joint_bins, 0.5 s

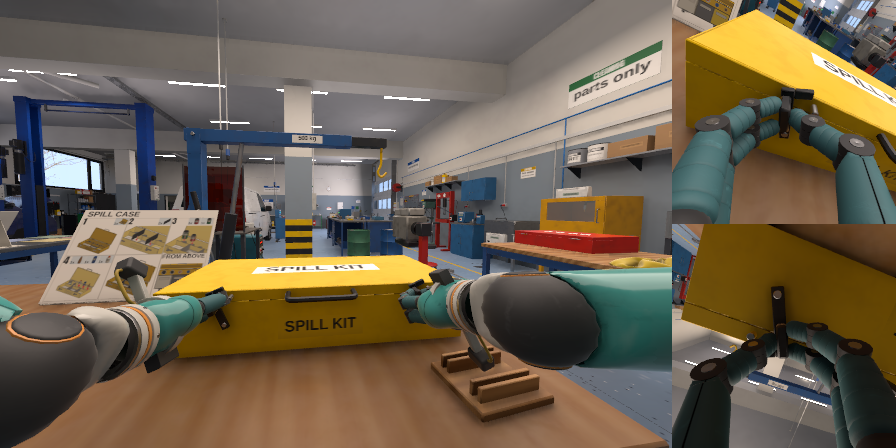R joints 52 57 -63 117 -10 -73 -23, 578 -221 953, 95 -9 -30, -3 92 -39, 5, tips 0 -13 145, 12 9 146, -12 9 146. L joints 84 53 -103 115 -11 -75 -127, 580 147 954, 97 -7 -24, 3 -92 39, 5, tips 0 12 145, 12 -10 146, -12 -11 146. Torso joints 484. Base. Head -8 3. Camera 199 -12 1109, 99 -14 -5, -14 -99 0

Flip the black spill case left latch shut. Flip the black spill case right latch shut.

111 138 148 131 133 154 175 0 128 128 128 128 128 128 128 128 129 145 112 114 124 145 113 80 0 128 128 128 128 128 129 128 128 128 128 128 128 128 128 128
